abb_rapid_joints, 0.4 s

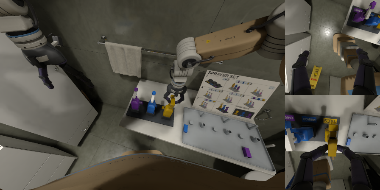R joints 109 13 -124 97 -64 14 -84, 393 -190 217, -1 -9 -100, -25 -96 9, 17, tips 0 -17 145, 0 16 146. L joints 146 31 -124 113 -71 42 -105, 343 258 426, 0 0 -100, 0 -100 0, 126, tips 0 75 146, 0 -74 147. Torso joints 622. Base. Camera 91 -1 684, 61 -2 -79, -3 -100 0
T_ROB_R: MoveAbsJ [108.8,12.7,-123.8,96.7,-64.3,14.4,-84.0], vmax, fine, tool0;
T_ROB_R: g_MoveTo 17.1;
T_ROB_R: Set_thumb [0.0,-17.2,145.4];
T_ROB_R: Set_index [0.0,16.5,146.1];
T_ROB_L: MoveAbsJ [146.0,30.7,-123.7,112.9,-71.1,42.0,-105.0], vmax, fine, tool0;
T_ROB_L: g_MoveTo 126.1;
T_ROB_L: Set_thumb [0.0,74.6,146.0];
T_ROB_L: Set_index [0.0,-74.1,146.5];
Set_torso [622.1];
Set_base [0.0,0.0,0.0];

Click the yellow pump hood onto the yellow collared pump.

T_ROB_R: MoveAbsJ [108.0,17.9,-123.1,99.8,-60.6,11.5,-85.2], vmax, fine, tool0;
T_ROB_R: g_MoveTo 2.2;
T_ROB_R: Set_thumb [0.0,-1.6,139.0];
T_ROB_R: Set_index [0.0,-6.7,135.8];
T_ROB_L: MoveAbsJ [146.0,30.6,-123.8,112.8,-71.1,42.0,-105.1], vmax, fine, tool0;
